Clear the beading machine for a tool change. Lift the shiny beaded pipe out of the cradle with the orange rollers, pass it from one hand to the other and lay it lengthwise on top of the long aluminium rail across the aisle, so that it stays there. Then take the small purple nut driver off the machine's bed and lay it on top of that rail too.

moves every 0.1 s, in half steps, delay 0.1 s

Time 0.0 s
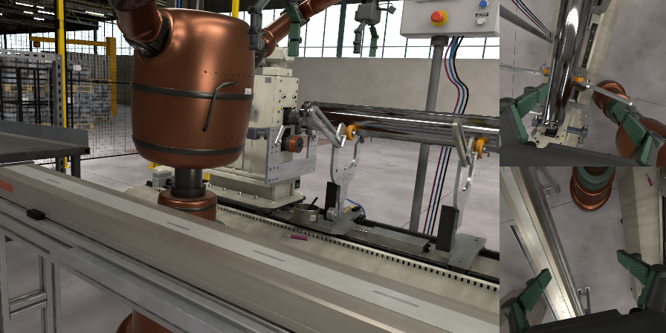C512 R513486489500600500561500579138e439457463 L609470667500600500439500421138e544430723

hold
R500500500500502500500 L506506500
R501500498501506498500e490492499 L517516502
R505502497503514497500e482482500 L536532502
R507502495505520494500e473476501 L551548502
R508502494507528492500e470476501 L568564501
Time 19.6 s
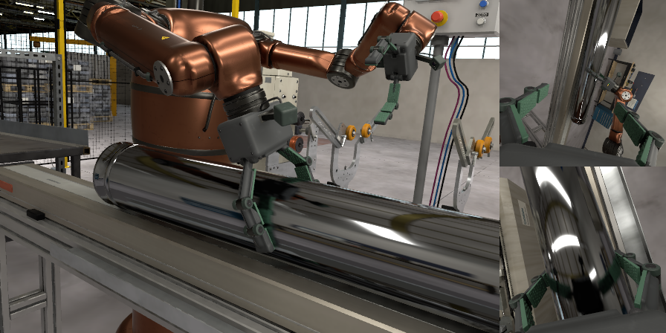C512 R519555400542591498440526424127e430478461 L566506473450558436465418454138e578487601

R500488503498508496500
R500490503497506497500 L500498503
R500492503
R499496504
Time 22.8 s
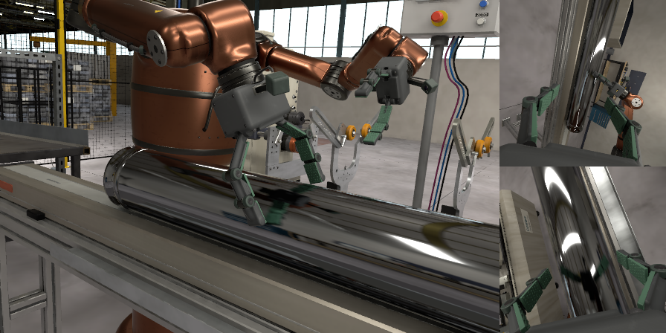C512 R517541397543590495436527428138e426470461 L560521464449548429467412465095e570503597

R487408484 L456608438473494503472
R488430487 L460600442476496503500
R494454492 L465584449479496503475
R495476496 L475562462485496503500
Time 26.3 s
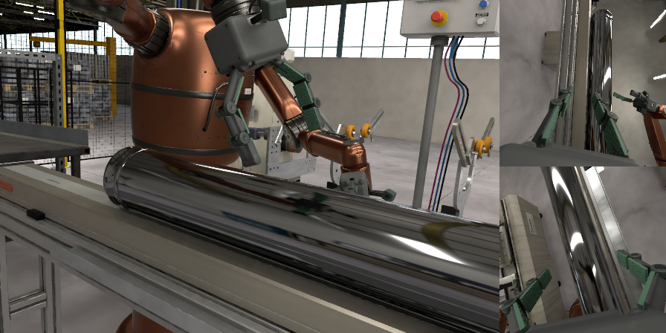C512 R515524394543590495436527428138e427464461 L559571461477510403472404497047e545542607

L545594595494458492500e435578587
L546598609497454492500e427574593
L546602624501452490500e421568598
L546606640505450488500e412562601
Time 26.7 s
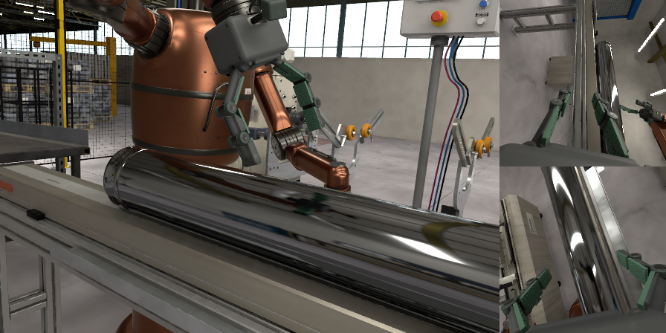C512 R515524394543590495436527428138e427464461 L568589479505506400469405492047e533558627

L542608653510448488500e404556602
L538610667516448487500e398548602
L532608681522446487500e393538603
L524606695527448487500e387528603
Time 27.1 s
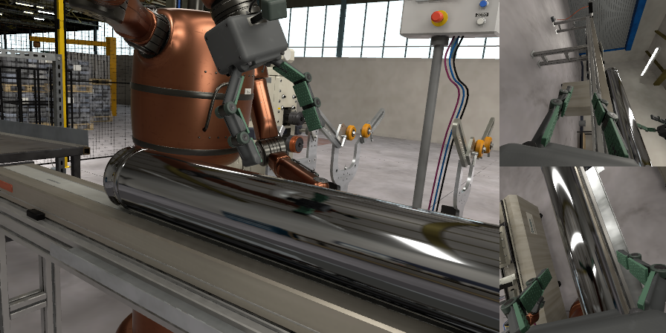C512 R515524394543590495436527428138e427465461 L575606501532511406467408478047e521565641

L514602707532448488500e380520599
L504596718535450490500e379510597
R500500500 L492590723538452490500e378500593
L485580728541454493500e380490587
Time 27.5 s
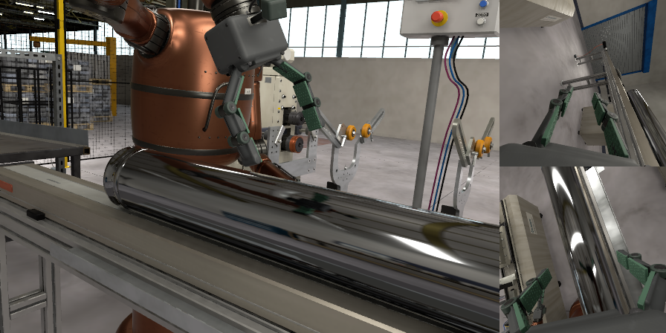C512 R515524394543590495436527428138e427464461 L578625537560523423471417452047e503569659

L474572729545456494500e381482582
L466562729546460495500e386474576
L454552725548462497500e390468572
L449540721548466499500e396462566
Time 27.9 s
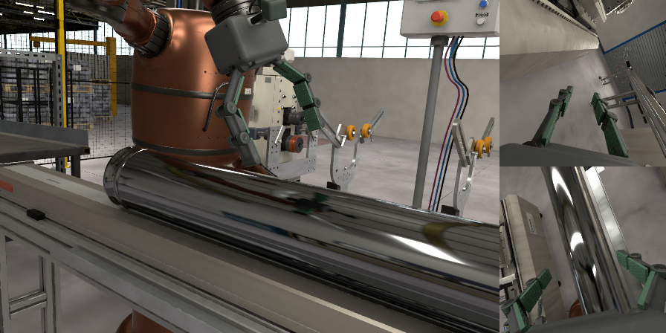C512 R515524394543590495436527428138e427465461 L574639581579539452485437424047e479565679

L442530711547468501500e404458559
L439520701546470502500e410454552
L436512688543472503500
L436502672541476504500
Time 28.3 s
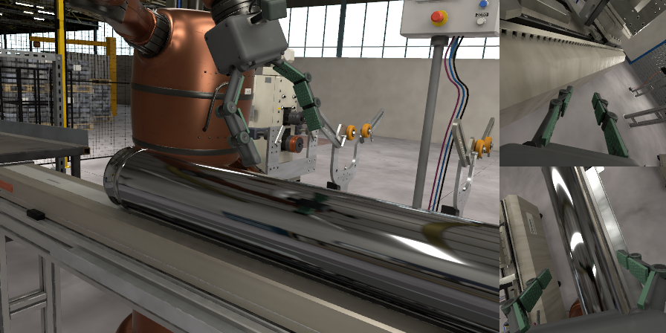C512 R515524394543590495436527428138e427464461 L566644614585548477499458409047e467559688

L439496656537478506500
L442492640534480506500
L447490623530482505500
L451488606527486505500
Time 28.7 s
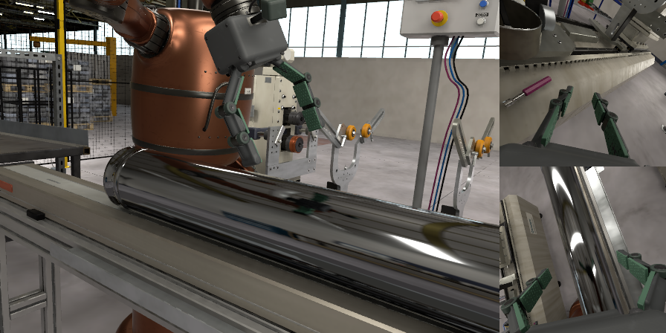C512 R515524394543590495436527428138e427464461 L554644646584554503514483402047e453549697

L458486588523488504500
L467488572520492504500
L474490554516494503500
L483494535
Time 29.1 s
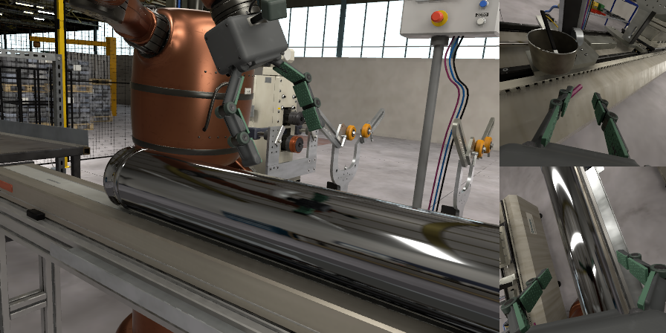C512 R515524394543590495436527428138e427464461 L547642661582555515520497402047e447544700

L490496518504496501500
hold
hold
hold
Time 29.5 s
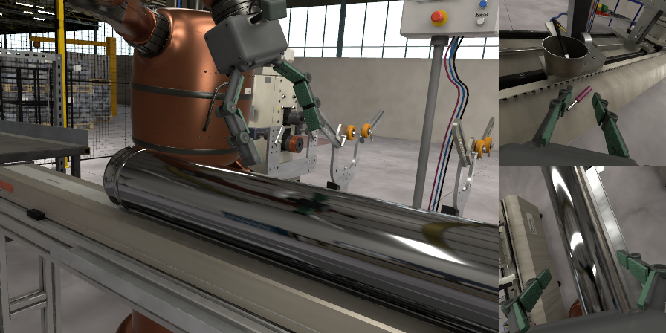C512 R515524394543590495436527428138e427464461 L546641664582555518522500402047e446543700

hold
hold
hold
L498502499
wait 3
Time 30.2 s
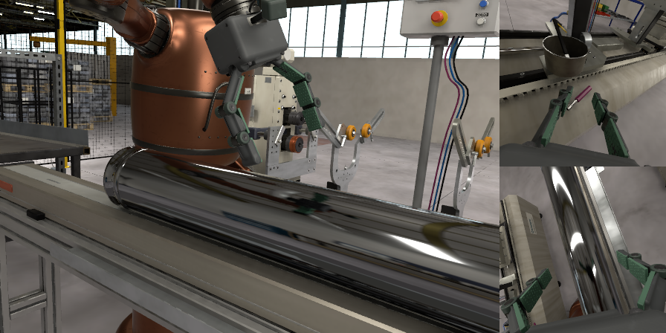C512 R515524394543590495436527428138e427464461 L545641664582555519522500402047e446544700

L508510499500500500505
L516522500500498500510
L524536502
L526542504500496500500
L524542505
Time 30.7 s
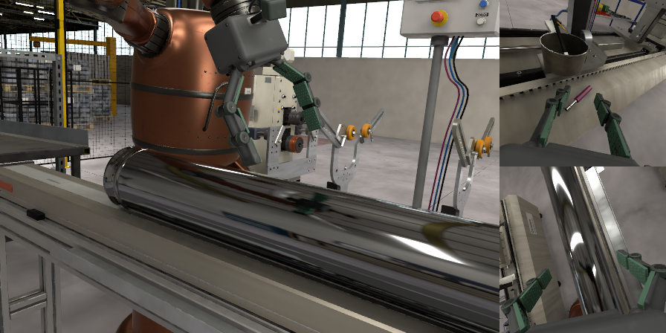C512 R515524394543590495436527428138e427464461 L548645664582554519523500403057e450547697

L523540504
L519536506
L515530505
L510518504
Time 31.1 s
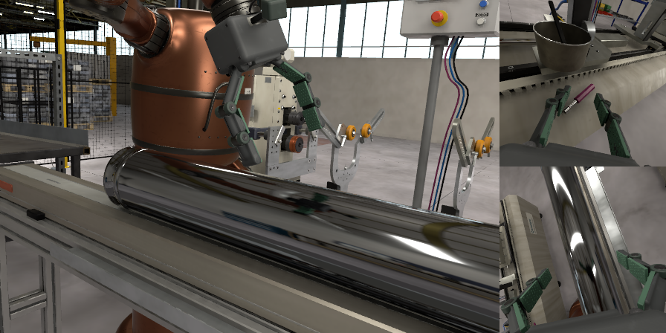C512 R515524394543590495436527428138e427464461 L552652665582554520524500403057e455551695

hold
hold
hold
hold
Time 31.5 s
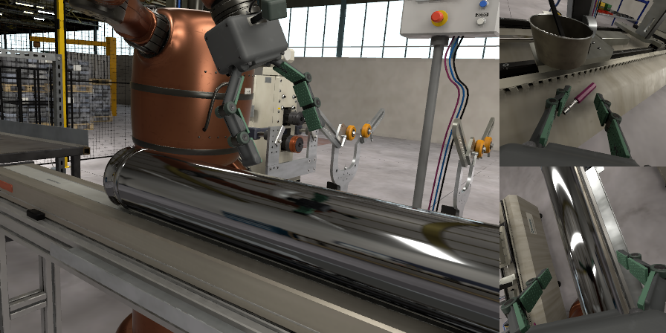C512 R515524394543590495436527428138e427464461 L553654665581554520524500403057e456552695

L500500500500500500460
L500500500500500500460
L500500500500500500460
L500500500500500500460
L500500500500500500464
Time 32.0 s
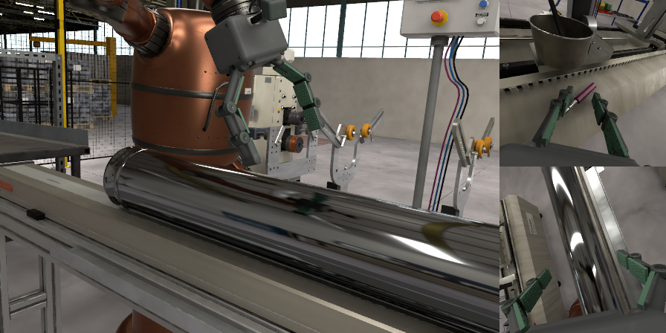C512 R515524394543590495436527428138e427464461 L553654665581554520524500403042e456552695

hold
hold
hold
hold
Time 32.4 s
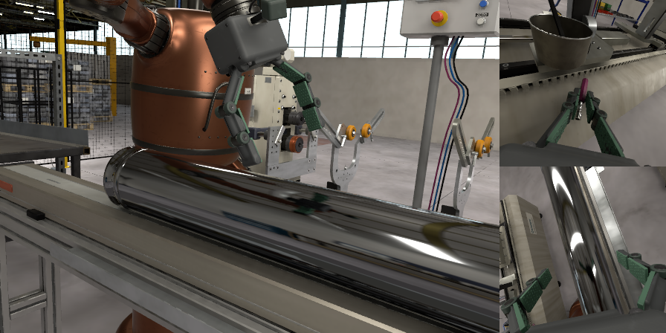C512 R515524394543590495436527428138e427464461 L553654665582554520524500403015e456552695

hold
hold
hold
L489478498
L478456492497500500500
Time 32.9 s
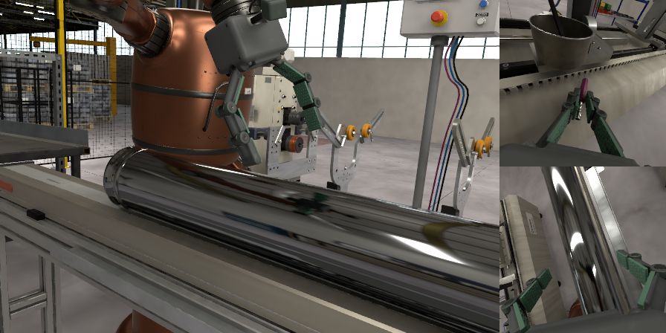C512 R515524394543590495436527428138e427464461 L553653665581554520524500403015e455552695

L468430483493502502500
L467416468486506501500
L469402447473510501500
L473390427459514502500
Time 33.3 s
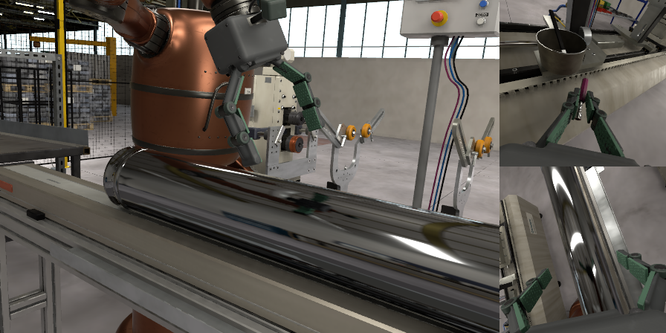C512 R515524394543590495436527428138e427464461 L547640660581557514522493403015e447543701

L475386412451518502500
L474388401446522501500
L474396393445526500500
L473404387445530500500e513454559
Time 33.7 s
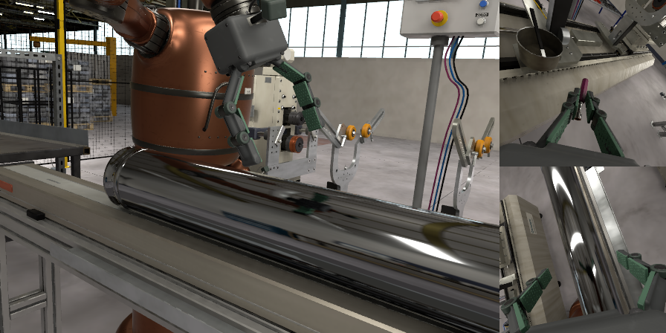C512 R515524394543590495436527428138e427464461 L542621644580559487512465407015e446532714

L472412383448532500500e518466547
L470418379449534498500e518478534
L468422375451536495500e517492520
L468426372453538493500
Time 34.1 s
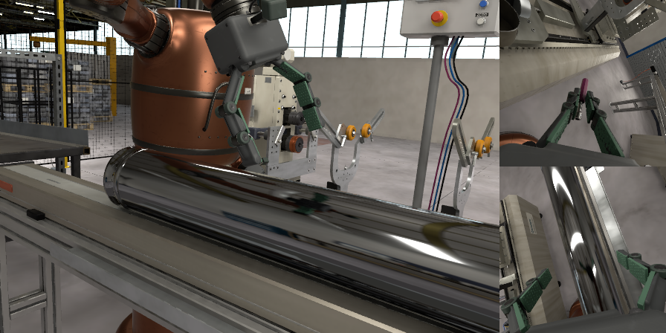C512 R515524394543590495436527428138e427464461 L537607626575552459497441419015e448528720

L463430368453540491500
L462434364454540489500
L456438361456542486500
L456440359459542486500
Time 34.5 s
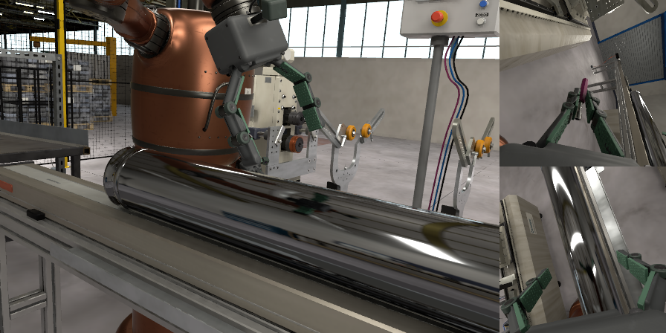C512 R515524394543590495436527428138e427464461 L530594601563530428475421444015e450532718

L451442357462544483500e520560449
L450442353463544481500e534568445
L445442352466546478500e548574441
L439442350467546477500e565580437
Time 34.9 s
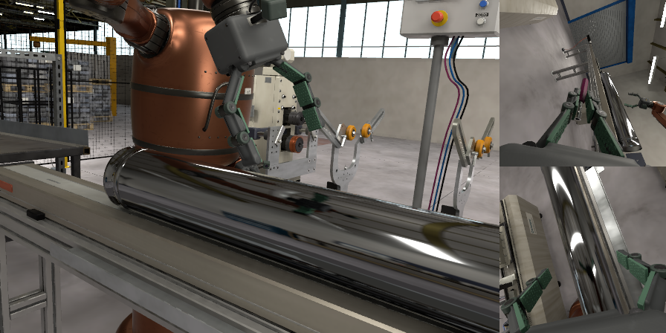C512 R515524394543590495436527428138e427464461 L522585579547510412458415468015e452540710

L434444350471548475500e585582436
L431444350474548475500e601582432
L426442354478550473500e622578429
L420442354480550472500e639574422
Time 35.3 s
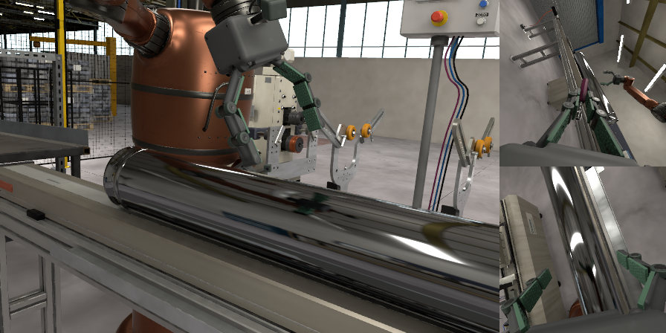C512 R515524394543590495436527428138e427464461 L509573550517486403439420501015e467556695

L415442360482550472500e658566415
L412442366487552473500e675556405
L409442373491554474500e694540395
L406442382494554474500e708522379
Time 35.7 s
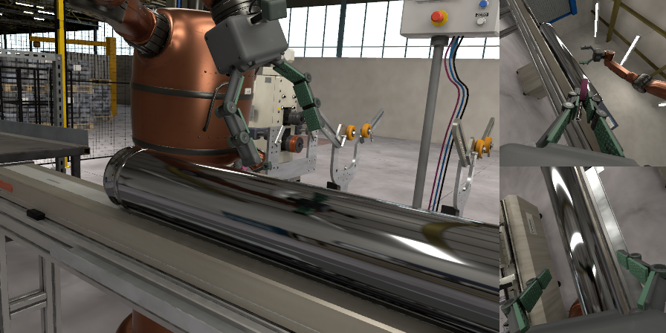C512 R515524394543590495436527428138e427464461 L493563527485475404432432528015e493567679

L404442391497554473500e717498362
L402444399499556473500e711474344
L400442408502556476500e695450330
L398442417506556478500e666430321
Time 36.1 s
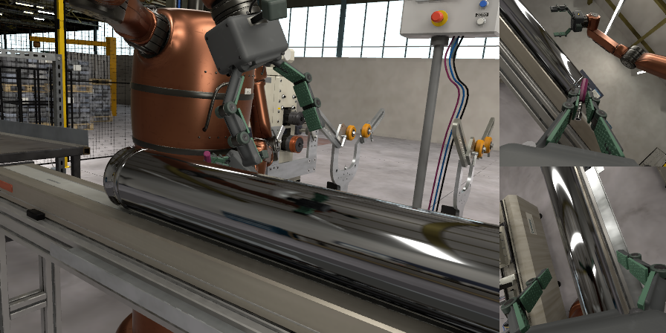C512 R515524394543590495436526428138e427464461 L478554511455477414435442549015e519567660

L394442427509556481500e629418318
L390444434510558482500e589412318
L385448440513556482500e555408320
L381450445514556481500e527404322
